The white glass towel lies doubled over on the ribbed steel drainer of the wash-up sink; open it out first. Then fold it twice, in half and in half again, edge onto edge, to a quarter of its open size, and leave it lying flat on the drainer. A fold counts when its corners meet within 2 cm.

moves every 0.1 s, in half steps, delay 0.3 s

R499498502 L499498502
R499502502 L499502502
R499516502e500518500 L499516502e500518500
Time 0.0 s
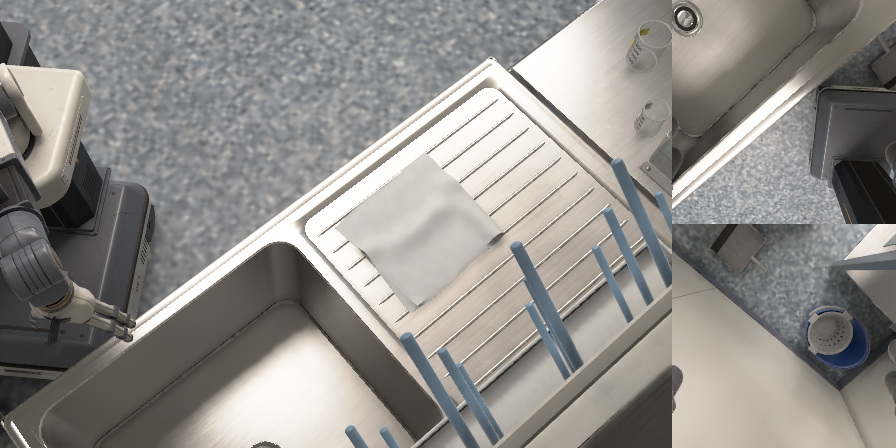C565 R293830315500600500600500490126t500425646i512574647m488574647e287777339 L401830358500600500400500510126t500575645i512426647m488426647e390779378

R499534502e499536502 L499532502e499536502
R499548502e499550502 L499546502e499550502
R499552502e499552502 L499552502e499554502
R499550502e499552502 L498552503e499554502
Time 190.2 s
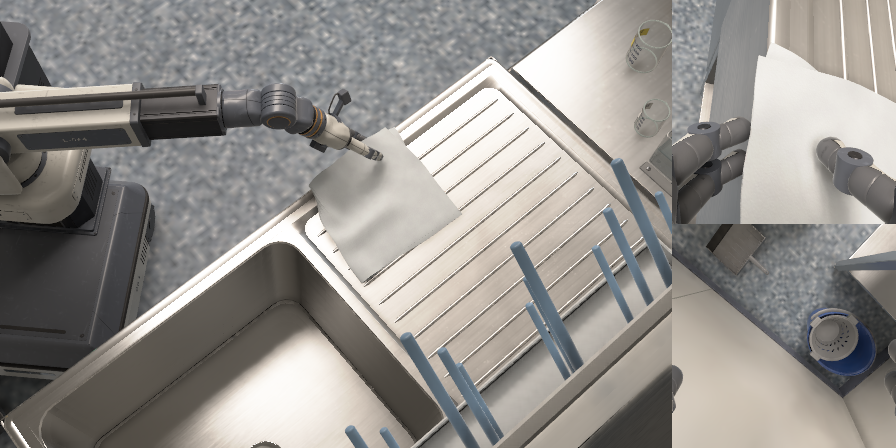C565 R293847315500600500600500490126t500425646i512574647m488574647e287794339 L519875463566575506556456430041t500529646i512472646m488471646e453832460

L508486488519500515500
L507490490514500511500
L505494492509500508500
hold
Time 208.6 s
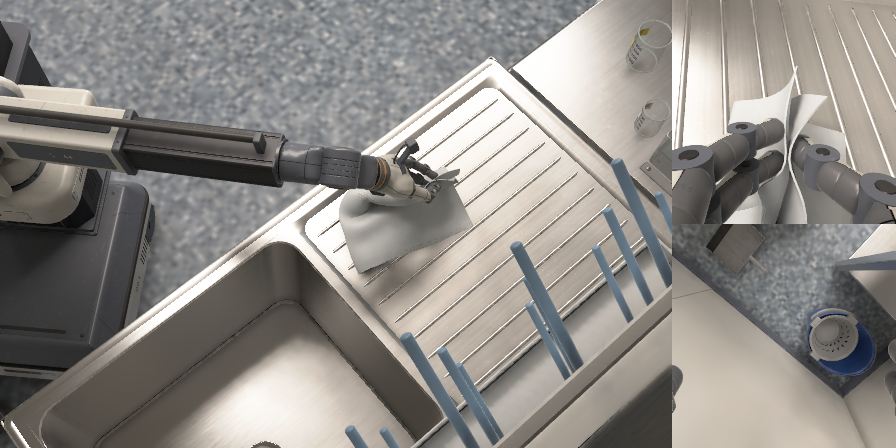C565 R293847315500600500600500490126t500425646i512574647m488574647e287794339 L548859435569569524547483413000t500511647i512493647m488494648e481820427

L514528471497502491500
L513526473497504491500
L511520476498504492500
L511514479500502493500
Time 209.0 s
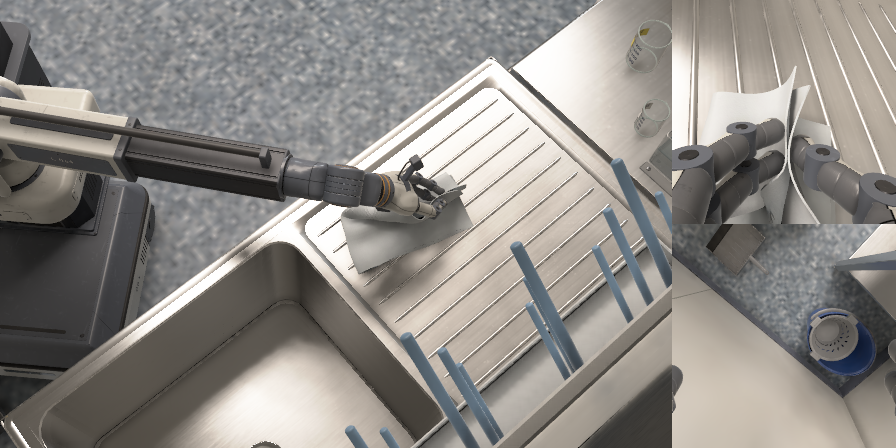C565 R293847315500600500600500490126t500425646i512574647m488574647e287794339 L551865429573565522544480413000t500511647i512493647m488494648e483827423

L508508484499502494500
L505506489
L502502494499500497500
hold
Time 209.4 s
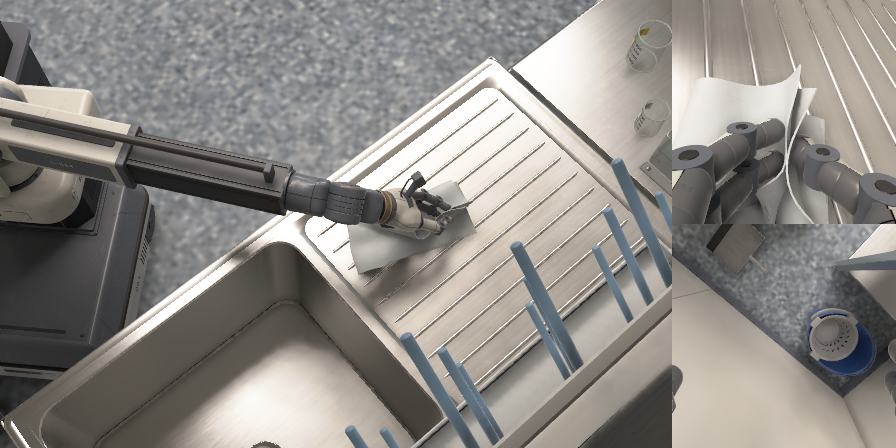C565 R293847315500600500600500490126t500425646i512574647m488574647e287794339 L554870424577561519541476412000t500511647i512493647m488494648e483833419

hold
hold
L499496497498500496500t500492496i500505497m500506497
L500492493494500494500t500502498i500495499m500495499
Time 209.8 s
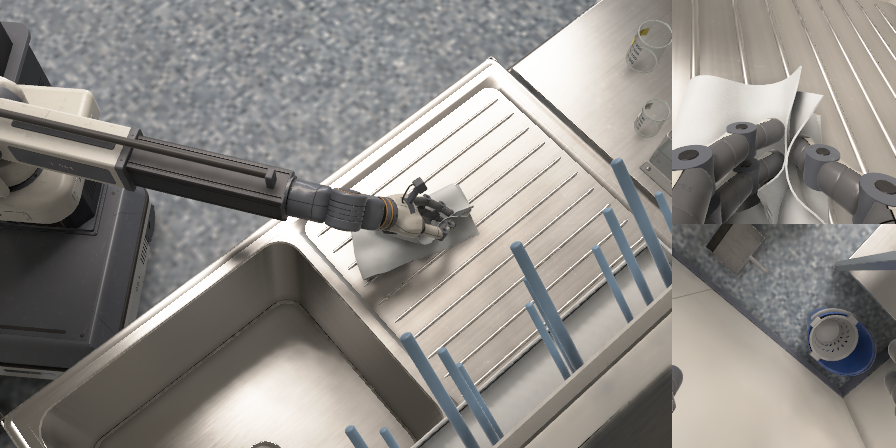C565 R293847315500600500600500490126t500425646i512574647m488574647e287794339 L555871422578560519540475412000t500511647i512492647m488494648e483835418

L501492491492500495500t500514499i500484499m500482499
L502492494492498495500t500518499i500480499m500480499
L501492496493498493500t500516500i500483500m500481500
L501494496493500493500m500490500
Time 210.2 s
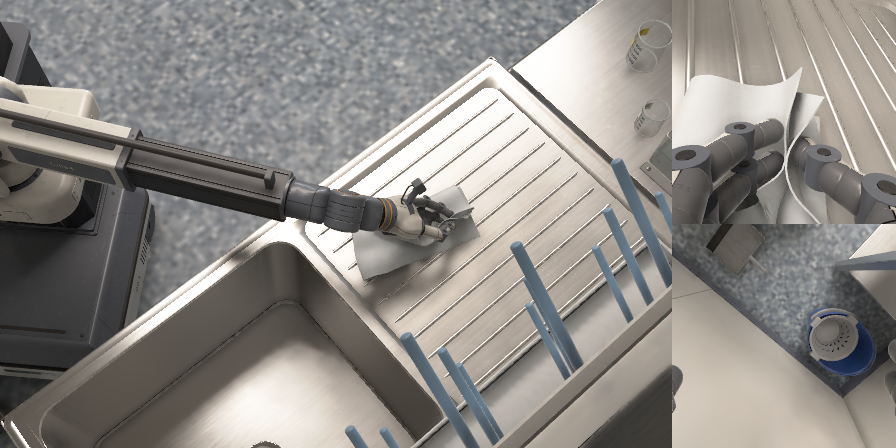C565 R293847315500600500600500490126t500425646i512574647m488574647e287794339 L555871421579558518540472413003t500511646i512491647m488493647e483835418

L502494494494500494500
L503492495493500496500
L503490492495500497500
L504490493493500496500
